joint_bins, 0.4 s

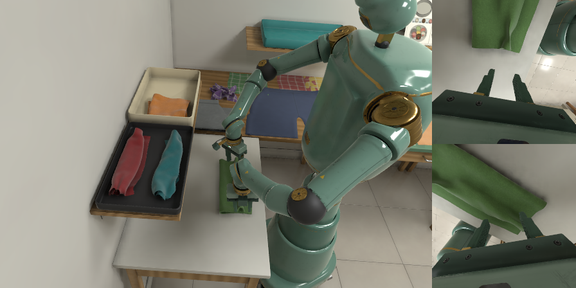R joints 60 17 -98 74 -130 79 -5, 395 -69 77, -13 6 -99, 68 -72 -13, 64. L joints 61 38 -99 93 91 -79 -7, 369 187 98, -11 -3 -99, -99 1 11, 41. Torso joints 497. Base. Camera 491 851 1028, -1 -74 -68, -100 -4 5

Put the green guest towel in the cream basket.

121 114 133 119 108 130 189 149 129 138 127 139 115 130 133 94 128 128 128 128
